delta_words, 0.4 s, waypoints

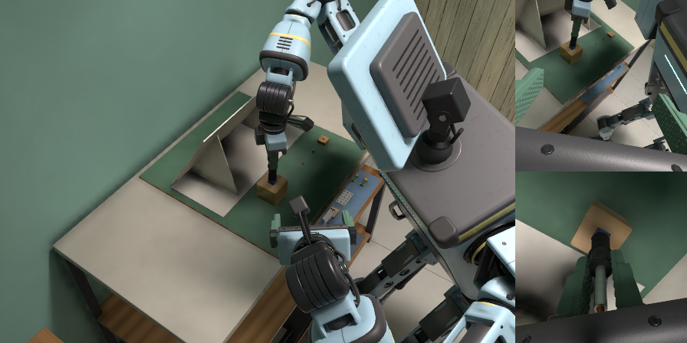R 35 958 926, 0 100 -1, 16 -1 -99, 21. L 92 720 550, 6 48 88, 99 -10 -1, 110. Base. Camera 1103, 0 73 68, 100 0 0

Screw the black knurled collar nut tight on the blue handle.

R right 0 ccw 24 open 10 L right 0 B500500500
